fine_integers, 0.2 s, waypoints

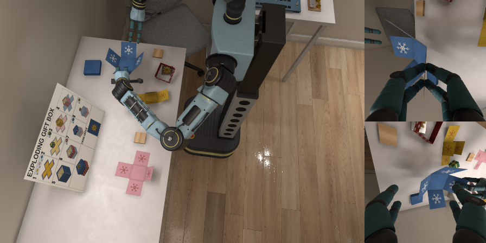R 483 -91 1037, 18 43 -89, -21 90 39, 103, tips 19 -59 131, 19 60 131, -19 59 132, -19 -59 131. L 516 99 974, 28 -73 -62, -5 63 -77, 0, tips 19 6 131, 19 -5 131, -19 -7 131, -19 4 131. Base. Camera 165 760 2118, 3 -37 -93, -99 -13 2
48273,-9110,103691,-2399,28399,6176,10284,1886,-5948,13120,1857,5956,13140,-1857,5907,13163,-1857,-5914,13150,51589,9874,97436,-2421,26260,-12276,0,1883,583,13058,1857,-522,13113,-1857,-696,13054,-1857,423,13098,0,0,0

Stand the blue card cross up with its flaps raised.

45837,-9103,103526,-4812,28486,5447,10759,1881,-6159,13074,1857,6242,13096,-1857,6191,13119,-1857,-6199,13106,51507,11601,97268,-2394,26109,-12461,0,1849,-539,12541,1857,1858,11630,-1857,1138,12122,-1957,-1899,11644,-5,1,2
